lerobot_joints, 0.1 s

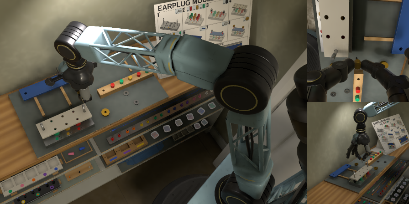R joints -8 18 8 96 -4 64 34, 686 154 118, 5 -1 -100, 96 -29 5, 9, tips 0 -18 175, 30 94 176, 0 15 177, -30 95 176. Torso joints 260. Camera 187 508 1108, 26 -44 -86, -74 -66 12
{"j1.pos": -8.1, "j2.pos": 17.9, "j3.pos": 7.9, "j4.pos": 96.1, "j5.pos": -4.5, "j6.pos": 63.7, "j7.pos": 34.1, "grip.pos": 6, "thumb_x.pos": 0.0, "thumb_y.pos": -17.9, "thumb_z.pos": 175.2, "index_x.pos": 30.3, "index_y.pos": 94.2, "index_z.pos": 176.3, "middle_x.pos": 0.0, "middle_y.pos": 14.6, "middle_z.pos": 177.3, "ring_x.pos": -30.3, "ring_y.pos": 95.0, "ring_z.pos": 175.9, "t1.pos": 259.9}

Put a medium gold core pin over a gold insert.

{"j1.pos": -10.9, "j2.pos": 19.0, "j3.pos": 8.7, "j4.pos": 94.4, "j5.pos": -5.0, "j6.pos": 64.3, "j7.pos": 37.8, "grip.pos": 0, "thumb_x.pos": 0.0, "thumb_y.pos": -8.8, "thumb_z.pos": 171.3, "index_x.pos": 30.3, "index_y.pos": 95.1, "index_z.pos": 176.4, "middle_x.pos": 0.0, "middle_y.pos": -0.5, "middle_z.pos": 171.2, "ring_x.pos": -30.3, "ring_y.pos": 94.8, "ring_z.pos": 175.7, "t1.pos": 259.9}
